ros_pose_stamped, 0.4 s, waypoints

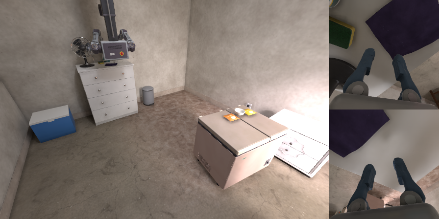R 434 -80 1049, 0 0 -100, 83 -56 0, 32. L 468 113 1082, -1 0 -100, -87 -49 0, 32. Base. Camera -1966 176 1457, 79 -34 -51, -40 -92 0
right_pose: {position: {x: 0.4340, y: -0.0802, z: 1.0490}, orientation: {x: -0.882, y: -0.470, z: 0.001, w: 0.001}}
right_gripper: {position: 0.0320}
left_pose: {position: {x: 0.4680, y: 0.1131, z: 1.0824}, orientation: {x: 0.862, y: -0.506, z: -0.003, w: 0.001}}
left_gripper: {position: 0.0320}
base: {forward: 0.0000, left: 0.0000, turn_left: 0.000}

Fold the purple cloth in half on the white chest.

right_pose: {position: {x: 0.4645, y: -0.0326, z: 1.0243}, orientation: {x: -0.808, y: -0.590, z: 0.001, w: 0.000}}
left_pose: {position: {x: 0.4952, y: 0.1117, z: 1.0272}, orientation: {x: 0.696, y: -0.718, z: -0.001, w: 0.001}}
base: {forward: -0.0002, left: 0.0000, turn_left: 0.000}
